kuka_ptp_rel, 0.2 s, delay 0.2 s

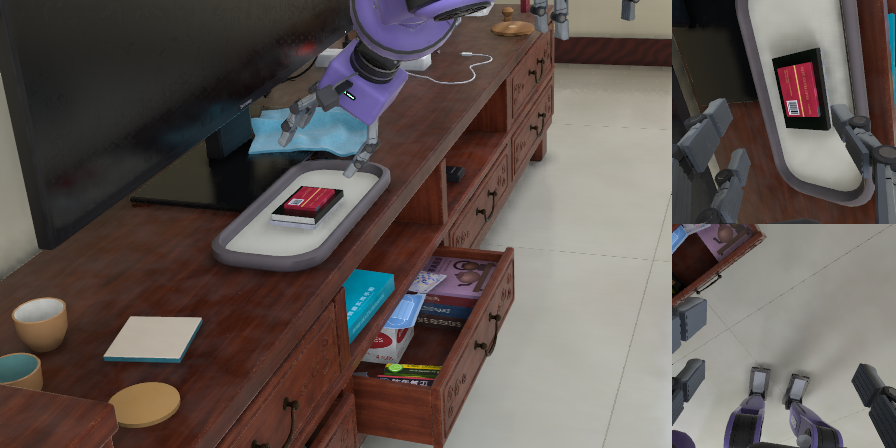R joints 116 38 -56 104 -102 108 -93, 582 81 489, 0 0 -100, 0 -100 0, 128. L joints -15 86 36 117 44 -47 -7, 571 537 398, 55 25 -80, -58 -58 -58, 86. Torso joints 79. Camera -757 1048 924, 85 -33 -41, -39 -92 -8

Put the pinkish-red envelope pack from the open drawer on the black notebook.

L: PTP_REL {A1 -3.30, A2 -4.74, A3 5.65, A4 6.46, A5 0.94, A6 -3.72, A7 -1.39}
